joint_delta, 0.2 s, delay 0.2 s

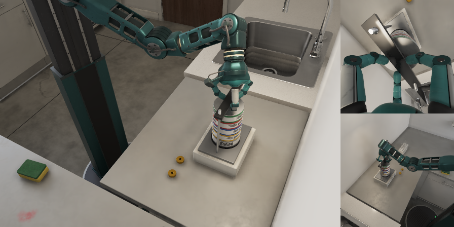R joints -26 56 63 -38 -99 -124, 631 190 258, 3 1 -100, -73 68 -2, 40, tips 0 -29 137, 25 15 137, -23 13 137. Torso joints 817. Base. Camera 1064 -404 932, -56 43 -71, 66 74 -7

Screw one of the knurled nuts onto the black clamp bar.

R501478609468436469511t500496501i504502501m494504501 B500500500
